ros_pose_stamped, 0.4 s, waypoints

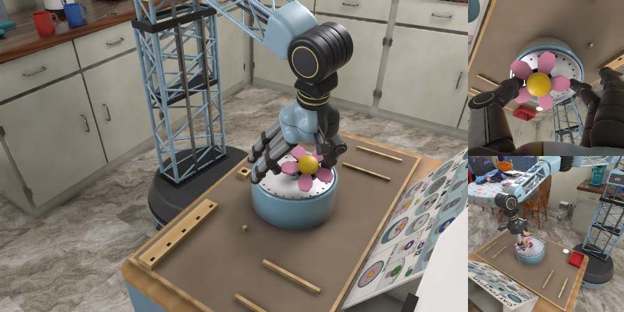R 795 -375 156, -15 11 -98, -66 -75 1, 87, tips 0 -56 176, 30 105 171, 0 54 178, -30 105 171. Camera 1179 -950 666, -59 57 -58, 71 70 -4
pose: {position: {x: 0.7950, y: -0.3749, z: 0.1563}, orientation: {x: -0.931, y: 0.354, z: 0.090, w: 0.027}}
gripper: {position: 0.0866}
thumb: {thumb_x: 0.0000, thumb_y: -0.0559, thumb_z: 0.1758}
index: {index_x: 0.0303, index_y: 0.1048, index_z: 0.1709}
middle: {middle_x: 0.0000, middle_y: 0.0540, middle_z: 0.1784}
ring: {ring_x: -0.0303, ring_y: 0.1052, ring_z: 0.1708}

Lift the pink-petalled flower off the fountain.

pose: {position: {x: 0.7943, y: -0.3760, z: 0.1689}, orientation: {x: -0.934, y: 0.355, z: 0.035, w: 0.004}}
gripper: {position: 0.0716}
thumb: {thumb_x: 0.0000, thumb_y: -0.0518, thumb_z: 0.1758}
index: {index_x: 0.0303, index_y: 0.1053, index_z: 0.1708}
middle: {middle_x: 0.0000, middle_y: 0.0474, middle_z: 0.1783}
ring: {ring_x: -0.0303, ring_y: 0.1048, ring_z: 0.1709}
